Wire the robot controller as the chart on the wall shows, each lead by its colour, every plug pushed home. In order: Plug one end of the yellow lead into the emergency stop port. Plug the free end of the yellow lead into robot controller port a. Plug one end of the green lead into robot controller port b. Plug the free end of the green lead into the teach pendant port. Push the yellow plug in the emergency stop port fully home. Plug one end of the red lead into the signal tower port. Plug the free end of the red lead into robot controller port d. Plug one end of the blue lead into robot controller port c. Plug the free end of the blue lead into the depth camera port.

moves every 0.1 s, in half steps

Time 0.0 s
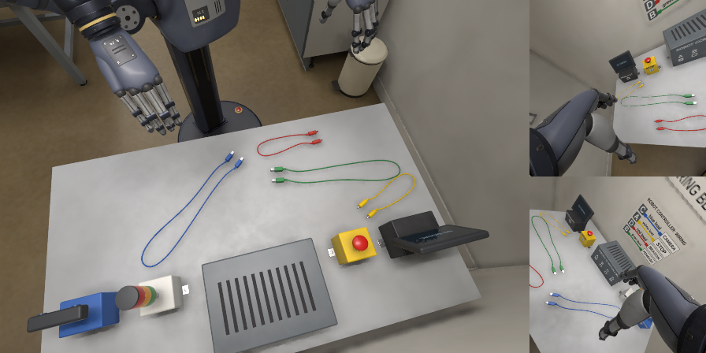C568 R446609334500600500562500421096t515488623i521606624m504606625r487607622l472604602e354572377 L542614388500600500438500579096t515512623i521394624m504394625r487393622l472396602e567614458

hold
R500494500 L500494500
R500482500e500482500 L500482500e500482500
R500466500e500464500 L500464500e500464500
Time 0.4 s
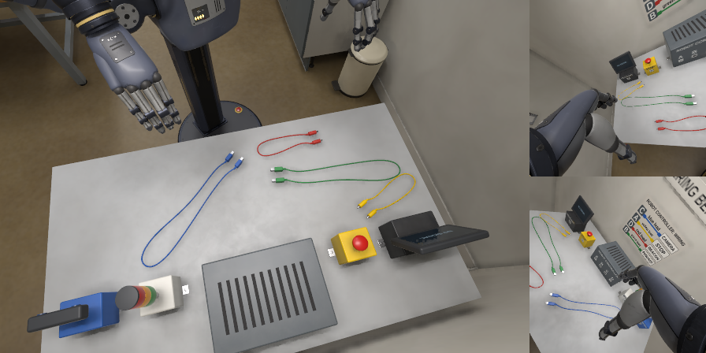C568 R446607333500600500562500421096t515488623i521606624m504606625r487607622l472604602e354570377 L542611388500600500438500579096t515512623i521394624m504394625r487393622l472396602e567613457

R499452501e500454500 L499452501e500454500
R499446501e501454501 L499446501e499450499
R500450500e501456501 L500450500e499454499
R500460500e500458500 L500460500e500460500
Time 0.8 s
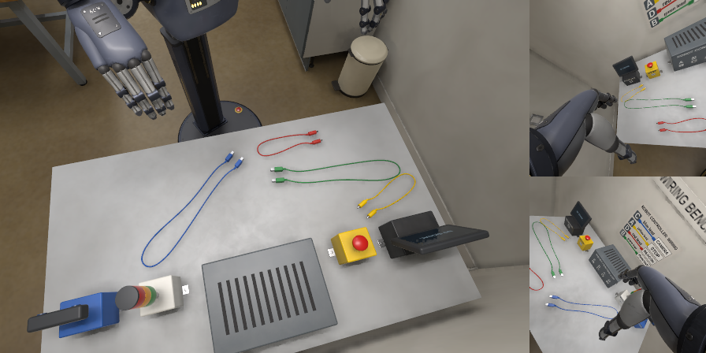C568 R446596334500600500562500421096t515488623i521606624m504606625r487607622l472604602e354560377 L542601388500600500438500579096t515512623i521394624m504394625r487393622l472396602e567602457

R500462500e500458500 L500462500e501462501
R500466500e499460499 L501466501e503464503
R501480501e497472497 L501480501e503476503
L500494500
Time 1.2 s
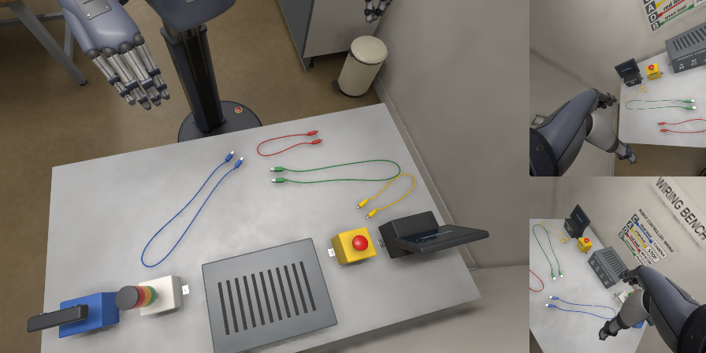C568 R446590334500600500562500421096t515488623i521606624m504606625r487607622l472604602e354552377 L542595388500600500438500579096t515512623i521394624m504394625r487393622l472396602e567595457

R500500500
hold
hold
hold
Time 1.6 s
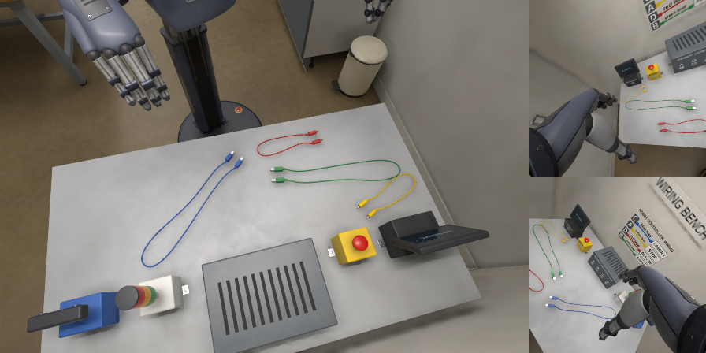C568 R446590334500600500562500421096t515488623i521606624m504606625r487607622l472604602e354552377 L542595388500600500438500579096t515512623i521394624m504394625r487393622l472396602e567595457

B505500495
B517500484
B532499468
R504504487 B546498455
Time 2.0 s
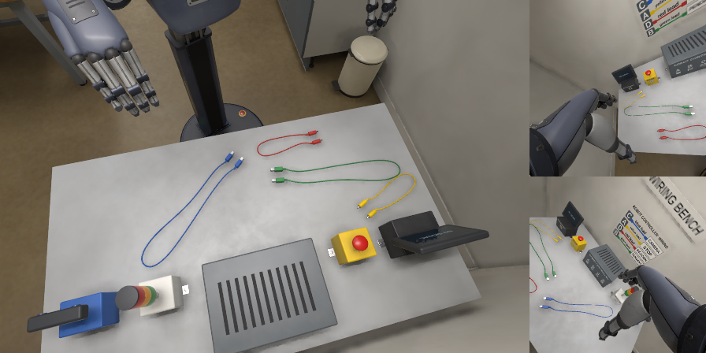C568 R442589328500600499557499418096t515488623i521606624m504606625r487607622l472604602e354552375 L542594376500600499443501582096t515512623i521394624m504394625r487393622l472396602e571595446

L504506482 B554497448
R501506487 B555497447
B550498452
B540499463
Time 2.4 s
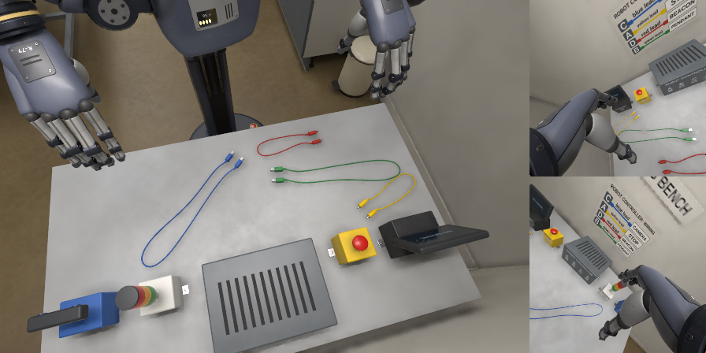C568 R434591306500600501544501410096t515488623i521606624m504606625r487607622l472604602e353553370 L540596339500600501456499590096t515512623i521394624m504394625r487393622l472396602e578595407

B525499476
B510500489
R500494511 L502496513
hold
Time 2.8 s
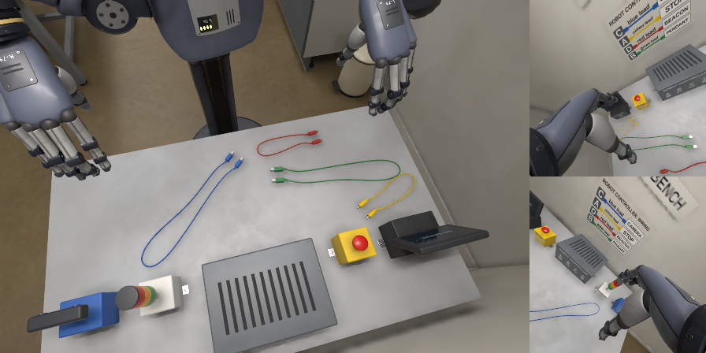C568 R432590305500600500541500409096t515488623i521606624m504606625r487607622l472604602e353553369 L538595334500600500459500591096t515512623i521394624m504394625r487393622l472396602e580595395

hold
R501502496
hold
hold
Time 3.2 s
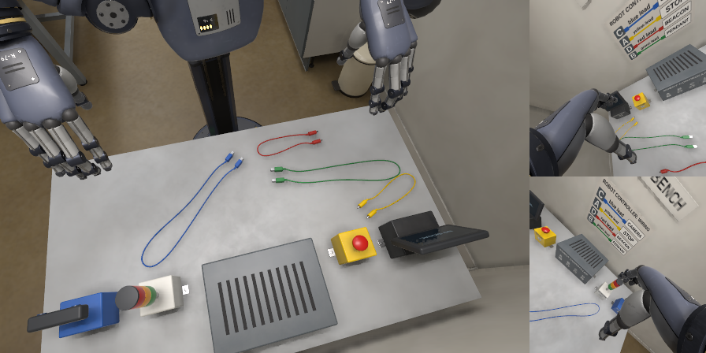C568 R432590304500600500541500409096t515488623i521606624m504606625r487607622l472604602e353552369 L538595334500600500459500591096t515512623i521394624m504394625r487393622l472396602e580595396

hold
hold
hold
hold
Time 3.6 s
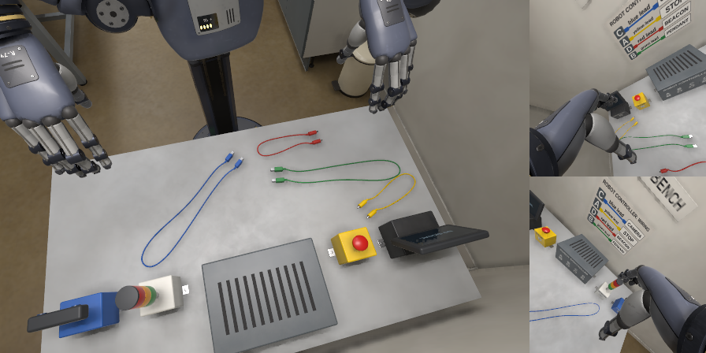C568 R432590305500600500541500409096t515488623i521606624m504606625r487607622l472604602e353552369 L538595335500600500459500591096t515512623i521394624m504394625r487393622l472396602e580595396

Li499500500m500510500r500504501
Li497500500m500534493r500524499l501512505
Li495500500m501555471r501558481l505543504
Li495500500m502549457r502560455l507563481
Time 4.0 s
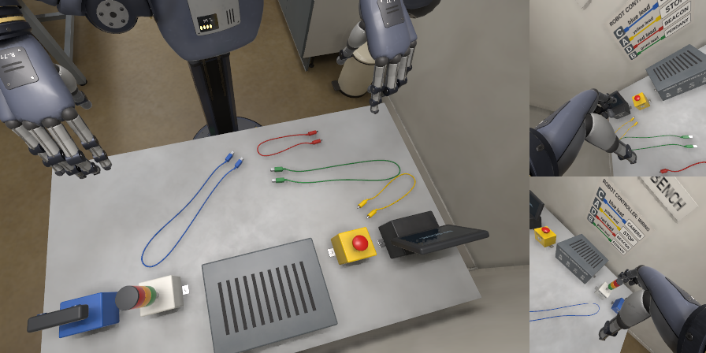C568 R432590305500600500541500409096t515488623i521606624m504606625r487607622l472604602e353552369 L538595334500600500459500591079t515512623i517395624m505441608r487437613l475425609e580595396

Lm502527461r502539451l505550456
Ll503523458
Lm500502493r501501488
Lm500501495l500499491
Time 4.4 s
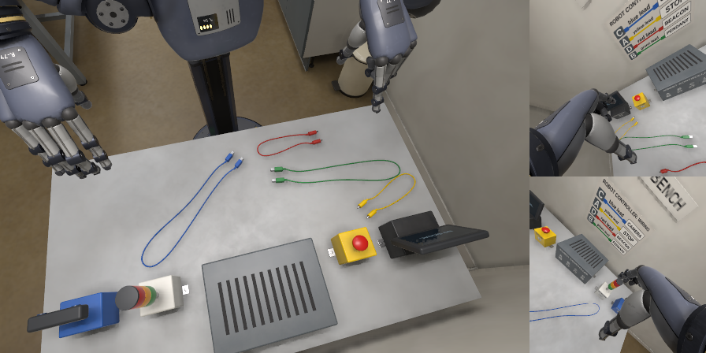C568 R432590305500600500541500409096t515488623i521606624m504606625r487607622l472604602e353552369 L538595334500600500459500591072t515512623i515395624m506456578r490461571l479462564e580595396

Lr501500498l500499496
Lr500500498l500499497
Lm500500499r500499496
R500502500t500501500i500499500m500498500r500498500l500499501 L500502500t500498500i500504501
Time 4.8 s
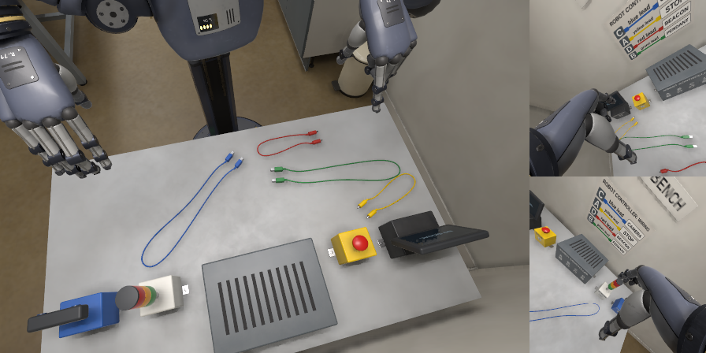C568 R432590305500600500541500409096t515488623i521606624m504606625r487607622l472604602e353552369 L538595334500600500459500591072t515512623i515395624m506457575r490460567l478461560e580595396

R514524500503498494500t500510501i500490501m500490500r500490500l500493504 L513528493499498501500t500490501i500516501e516508521
R534558499508496486500t500511501i500487501m500488500r500488500l500492504 L529566484499496504500t500487501i500517497e534518546
R547576500512494478500t500515501i500486501m500488500r500488500l501492504 L542590479496496507500t500487499i500514493e535540550
R549578497515494473500t500513500i500488500m500488500r500488500l501491504 L543596478495494509500t500488493i501513483e531556546
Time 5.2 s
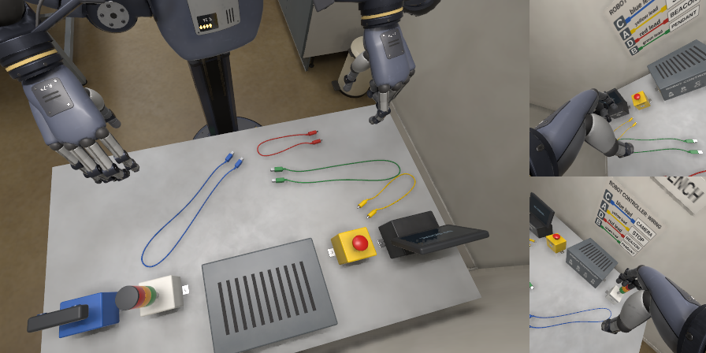C568 R440602305511599507544501410075t515502624i521591626m504593625r488593622l472596607e353555364 L544609331497600498457500590047t515497624i515415620m506457574r490460566l479461560e585599403

R545574496516494471500t500512500i500489500m500488500r500488500l500492503 L543596478495494509500t500487485i501511486
R541574498518494470500t500512500i500489500m500488500r500488500l500490502 L546592478495494509500t500489485i501510491
R540572499516492468500t500512500i500488500m500488500r500488500l500487501 L545590479495494509500t501488489i501510498
R542574502515492470500t500510500i500488500m500488500r500488500l500489500 L543592481495494509500t502488495i501505500
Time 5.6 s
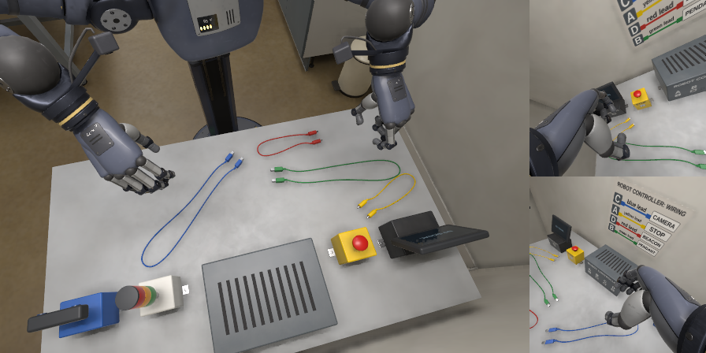C568 R449618305532593520549502413045t515517624i521576626m504578625r488578622l473581610e351565356 L554629326490599494453500588024t516482608i517429608m506457574r490460566l479461560e589612411

R547578500515494470500t500509500i500489500m500488500r500488500l500490499 L545594479495494509500i500505500
R549584497515494470500t500508500i500494500m500495500r500495500l500491500 L546596478493494507500t500497499i500502500
R547590497515494470500t500503500i500497500m500496500r500496500l500496500 L545598479494494506500e504538534
R541592498516494471500t500503500m500498500l500496500 L546598480496494507500
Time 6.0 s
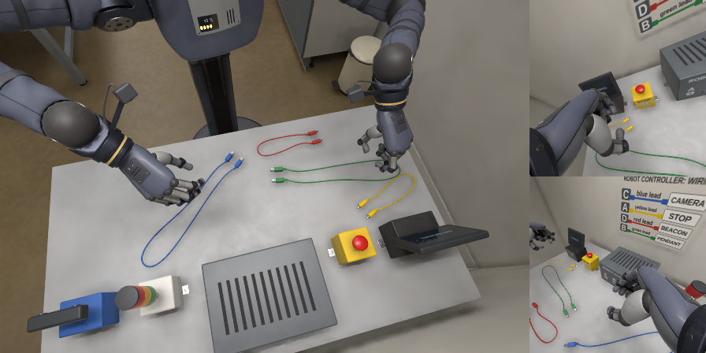C568 R461636305549581533554501416029t515524624i521568626m504569625r488569622l472572609e354574346 L563650321485598490449501586017t517477606i517432608m506457574r490460566l479461560e590622419

R535592498513494474500t500502499i500497499 L545596482495494509500i500501499
R534592496511496480500t500501500i500499500l500499500 L546594483495494509500t501497499i501505498m500500499r500500499l500500499
R524566498505498489500t500501500 L546592483493494507500t501497500i500501500m500499500r499500500
R511528500i500501500 L546594480493494507500t500497499i500503499m500500499r500500499
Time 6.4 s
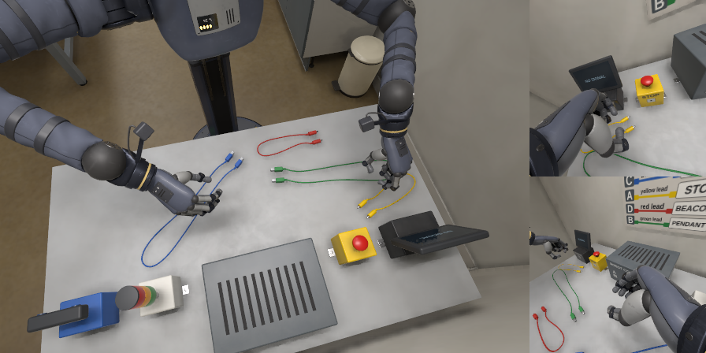C568 R467652305557572539556501417026t515526624i521567626m504568625r488568622l472570609e358587337 L573670317480597486445501584014t517474606i517434607m506456574r490460566l478461559e589630423

L546596480495492509500t500500501i500498501
L545596482495492509500t500500501m500500501r500500501l501500501e487530499
L545594482492492509500t500500501m500500501r500500501e487528496
L545590482492492509500
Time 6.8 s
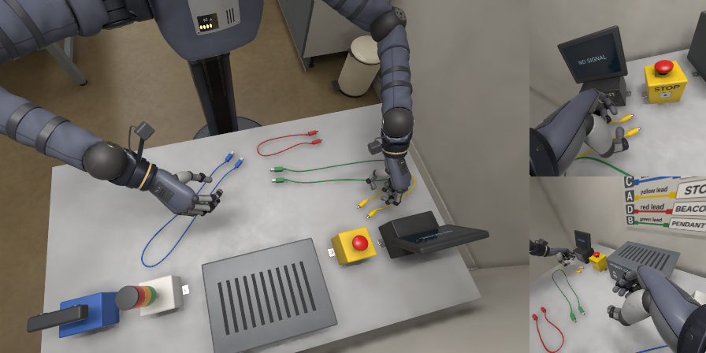C568 R467651305557572539556500417026t515526624i521567625m504568625r488568622l472570609e358587337 L583691313474595480441500581014t517474607i518433608m506457574r490460566l479461560e586636423

L542580485495492509500
L535566484495494509500
L522542488
L508516494
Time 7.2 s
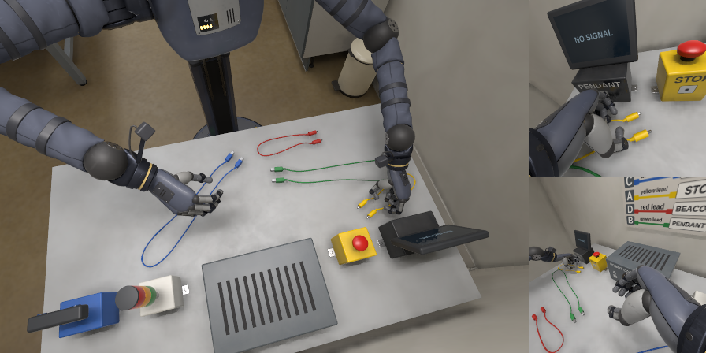C568 R467651305557572539556500417026t515526624i521567625m504568625r488568622l472570609e358587337 L589703310470593477438500579014t517474607i518433608m506457574r490460566l479461560e583642420

hold
hold
L490508488510500507500t500499500i500501500
L482518475520500516500t500498499i500502499r500500499l500500499
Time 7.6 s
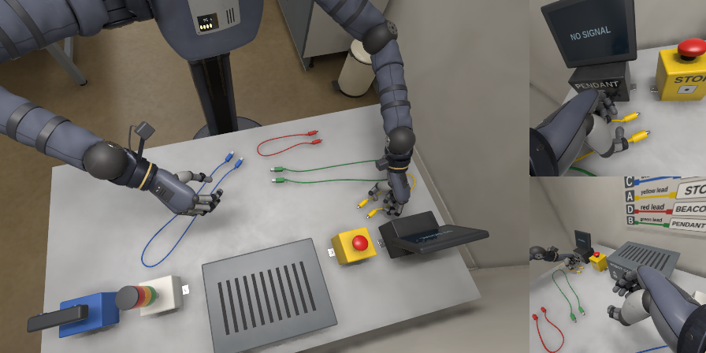C568 R467651306557572539556500417026t515526624i521567625m504568625r488568622l472570609e358587337 L587704309467592481439494579014t517473607i518433608m506457574r490460566l479461560e582642417

L479520469520500516500t500499500i499500500
L482522478513500510500t500499500i500501500
L488520486507500504500
L490520488i500498501r500500501l500500501
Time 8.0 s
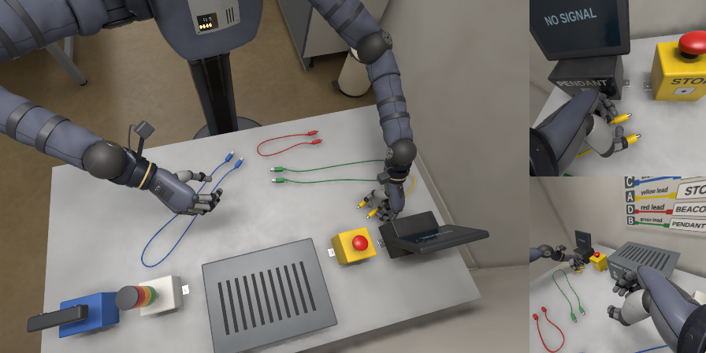C568 R467651306557572539556500417026t515526624i521567625m504568625r488568622l472570609e358587337 L584708306461591489438483577011t517472607i518436607m506457574r490460566l479461559e577643408

R503502497 L494514489
Li499496501
hold
Li499495500
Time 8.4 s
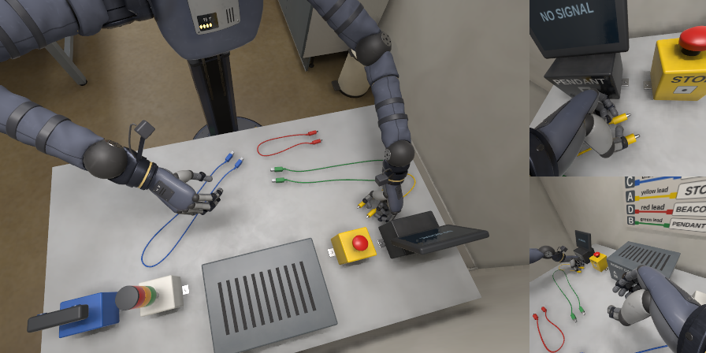C568 R467651306557572539556500417026t515526624i521567625m504568625r488568622l472570609e358587337 L584709306461591488438483577010t517472606i518437608m506457574r490460567l479461560e576643407

Li499494500
Lt500496500i500503500
Lt500495500i500504500
hold
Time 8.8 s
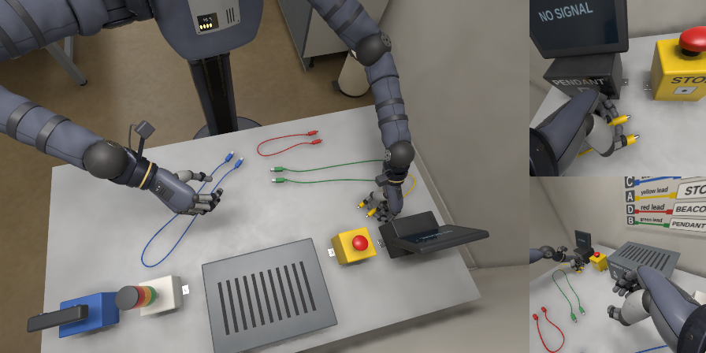C568 R467651306557572539556500417026t515526624i521567625m504568625r488568622l472570609e358587337 L584710305461591489438483577005t517468606i518441607m506457574r490460567l479461560e576643407

Lt500497500i500505500
Lt500498500i500504501
L497502494500502500500t500502500i500500501
Lt500499498i500501498m500500499r500500498l500500498
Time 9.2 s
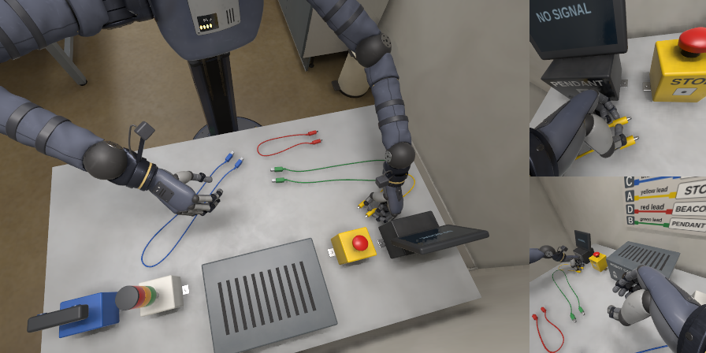C568 R467651306557572539556500417026t515526624i521567625m504568625r488568622l472570609e358587337 L584710305461591489438483577003t517469607i518444608m506457574r490460566l479461560e576643406

Lt501497498i501501498m500500497r500500497
Lt501496498i501503498l501500497
Lt501496499m500500497r500500497
Lt500497499m500500497r500500497l501499497
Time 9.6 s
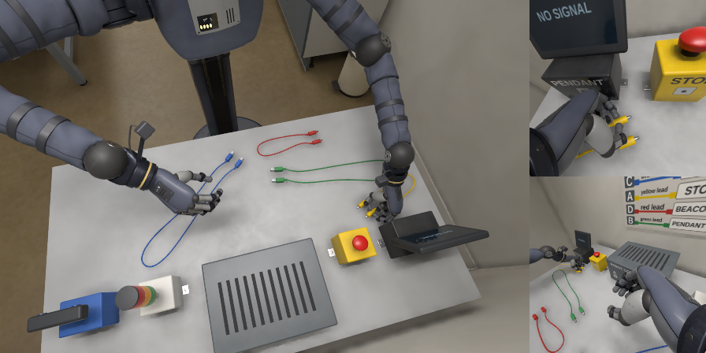C568 R467651306557572539556500417026t515526624i521567625m504568625r488568622l472570609e358587337 L584710305461591489438483577002t518467606i519443608m506457571r490460563l479461557e576643407

Lm500500497r500500497
hold
Lt499497498m500500497r500500497l500500498
L501500499
L510500504494502494500
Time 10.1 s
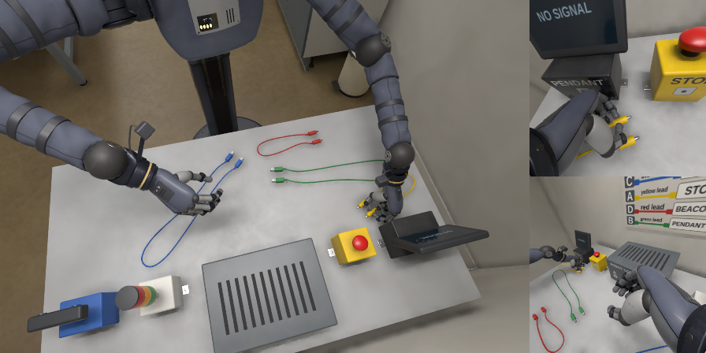C568 R467651306557572539556500417026t515526624i521567625m504568625r488568622l472570609e358587337 L584710305461591489439483577002t518467607i519443608m506456567r490460559l479460554e576643407

L522500512488502489500m500499498r500499499l500499499
L527500518483500486500
L520500516480500486500t499499499r499498499
L509500511487500490500i500503498m500500501r499499500l500500501
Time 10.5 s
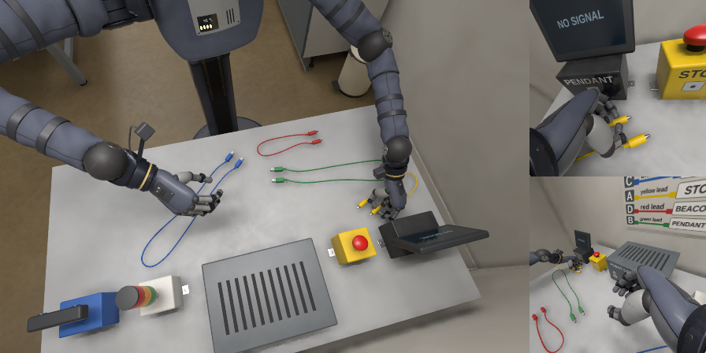C568 R467651305557572539556500417026t515526624i521567625m504568625r488568622l472570609e358587337 L588710307469593479438497578002t518467606i519443608m506456565r490459558l479459553e579645414

Li500504498r500500501
Li500503498m500500502r500500502l500501501
Lm500500502
Li501503499
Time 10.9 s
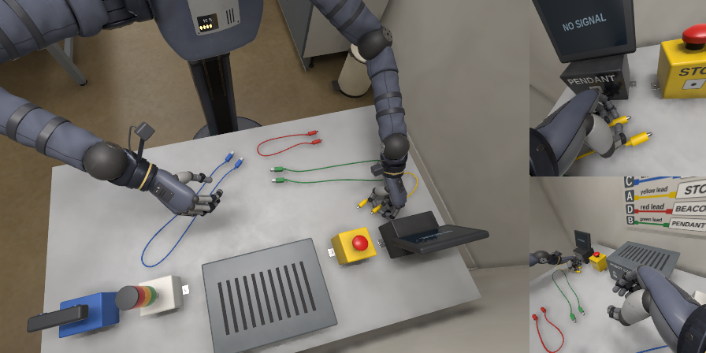C568 R467651305557572539556500417026t515526624i521567625m504568625r488568622l472570609e358587337 L589710307470593477438500578002t518467606i518442608m506456567r490458560l478460554e579645416

L501500501t500499500i500501500m500500499r500500499
Lt500501500i500499500l500499500
Lt500503501i499498500
Lt500504501i499496500
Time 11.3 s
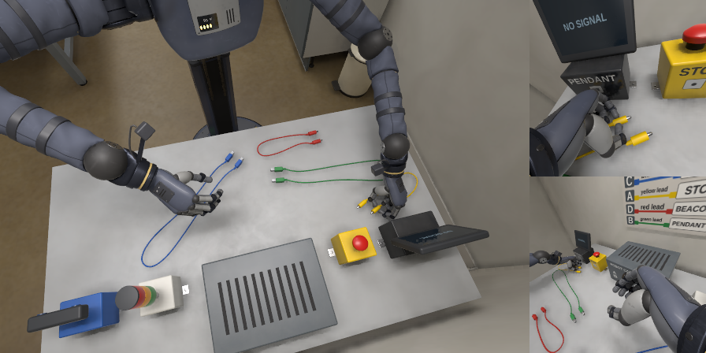C568 R467651305557572539556500417026t515526624i521567625m504568625r488568622l472570609e358587337 L589710308470593477438500578004t518468606i518442608m506456566r490458559l478459554e579645416

Lt500505500i500495500
Lt500504500i499493500m500501504r500501503l500500502
Lt500502499m500500506r500501505
Lm500500506l501502503
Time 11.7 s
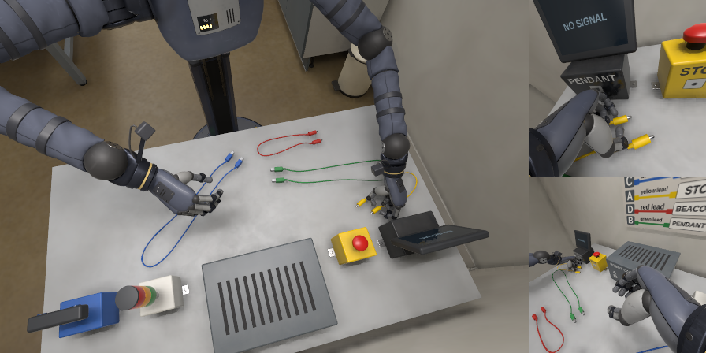C568 R467651305557572539556500417026t515526624i521567625m504568625r488568622l472570609e358587337 L589710308470593477438500578012t518473607i517434608m506457569r490459561l478459555e579645416

Lm500500504r500500504l501502503
Lm500500503l501501503
L499504499r500500502
L497506497
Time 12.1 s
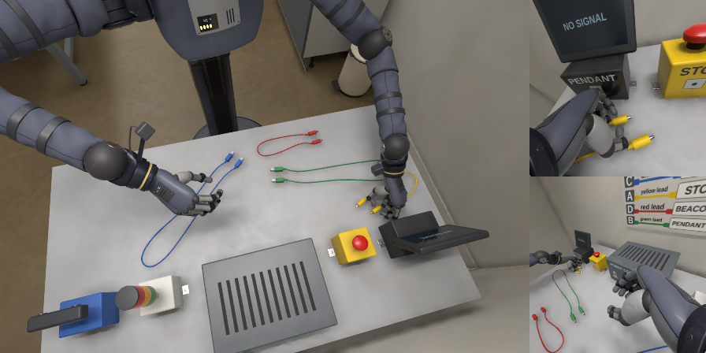C568 R467651305557572539556500417026t515526624i521567625m504568625r488568622l472570609e358587337 L589710308470593477438500578013t518473606i517433608m506456574r490460565l479461559e579645415

L497506497l500500501
L499506499
hold
hold
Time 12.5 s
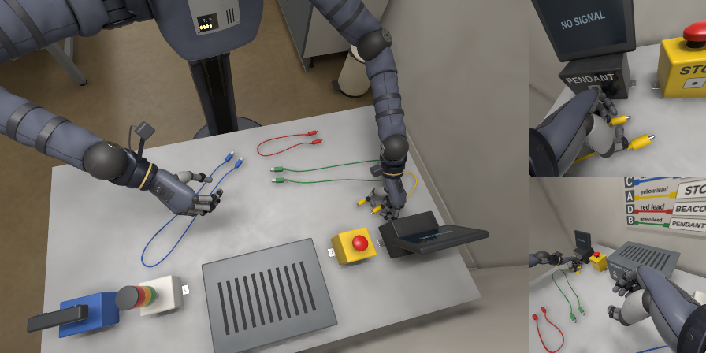C568 R467651305557572539556500417026t515526624i521567625m504568625r488568622l472570609e358587337 L589711307470593477438500578013t518473606i517433608m506456574r490460566l479461560e579646415

hold
Lt500495500i501505500
hold
Li501505500
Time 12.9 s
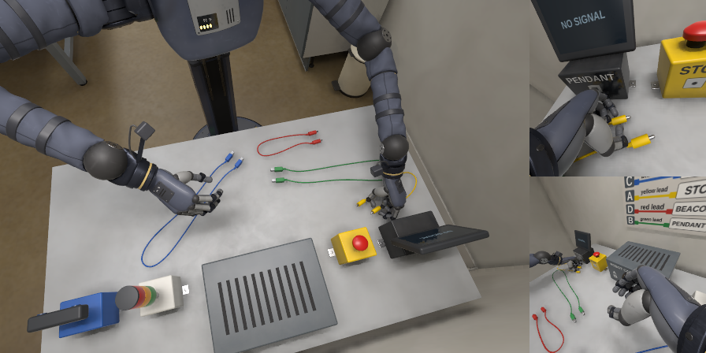C568 R467651305557572539556500417026t515526624i521567625m504568625r488568622l472570609e358587337 L589711307470593477438500578008t518470606i518438608m506456574r490460566l479461560e579646415

Li500505500
Li500505500
Lt499497500i500505500
Lt500496500i501505500
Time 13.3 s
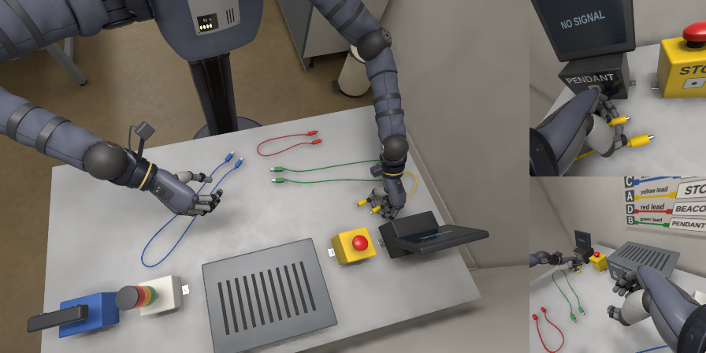C568 R467651305557572539556500417026t515526624i521567625m504568625r488568622l472570609e358587337 L588711307470593477438500578004t518468607i518442608m506456574r490460566l479461560e579646415

Lt500498499i501503499
L500504500t500492497i501507496m500500498r500500498l500500498
Lt501487494i502512493m500500497r500500497
L497502509t501487494i502512493m500500497l501500497
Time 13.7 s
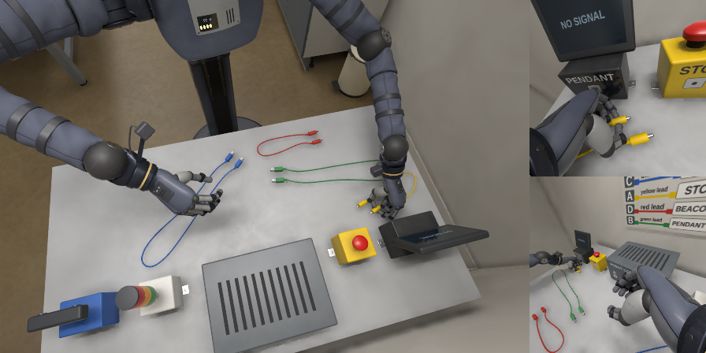C568 R467651305557572539556500417026t515526624i521567625m504568625r488568622l472570609e358587337 L588711307470593477438500578002t518467606i519444608m506456572r490460564l478461558e579646415

L493500521m500500497r500500497
L491496536i502512493m500500497r500500497l501499498e519494538
L491492544t501487493m500500497l501500498
L490480548t501488494i499511494m500500497r500500497l500500498
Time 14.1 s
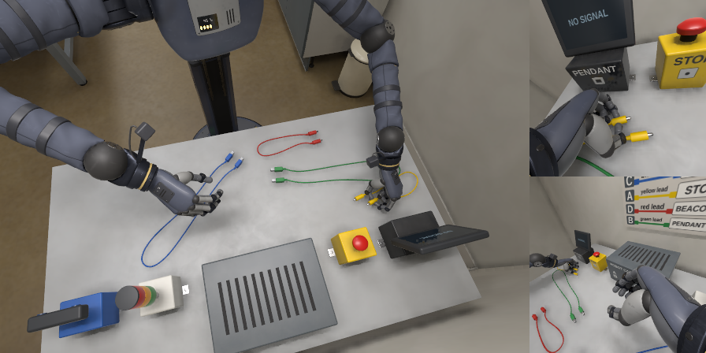C568 R467651305557572539556500417026t515526624i521567625m504568625r488568622l472570609e358587337 L587710315471593477438500578001t517466606i519444608m506456568r490460561l479460555e582645422

L487460551t501490495i501510495m500500497l500500498
L490460543t501491495i502509495m500500497r500499497l500500498
L495478520t501490494i502510494m500500497r500499497l500499498
L499494504t501488494i502512494l500499498
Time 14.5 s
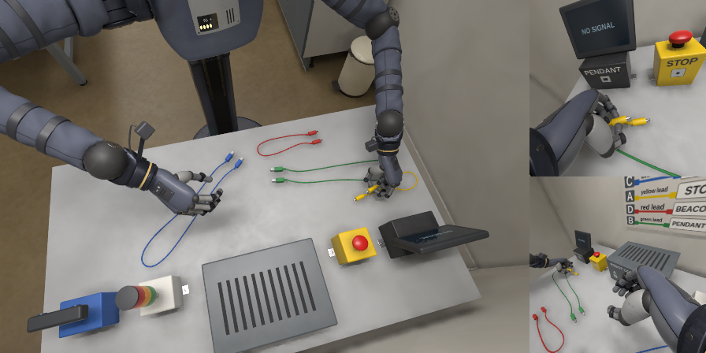C568 R467651306557572539556500417026t515526624i521567625m504568625r488568622l472570609e358587337 L585703322471593477438500578001t517466606i518444608m507456564r490459557l479460552e586642431

Lt501492496i502508496m500499498r499499498
Lt501494497i501506497l500499499
L500500500r500499499l500499499
Lr500498499
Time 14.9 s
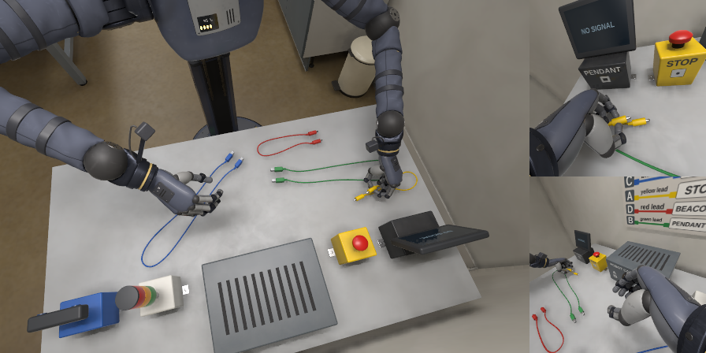C568 R467651305557572539556500417026t515526624i521567625m504568625r488568622l472570609e358587337 L585703322470593477438500578002t518466607i518443608m507455563r490458556l478458551e586642431

Li501507496
L497498500
L486484498500488500500
L474470495500476500500
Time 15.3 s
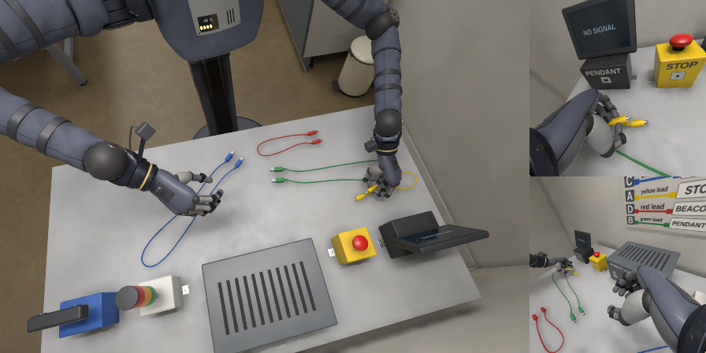C568 R467651305557572539556500417026t515526624i521567625m504568625r488568622l472570609e358587337 L583701321472593475433500575002t518466607i518443608m507455563r490457556l478458551e586642431

L464468494497468500500i501508496
L463472492497466500500t501492496i502509495
L463480492497464500500t500491495i502510494
L463484490499464501500t500490495i502511494
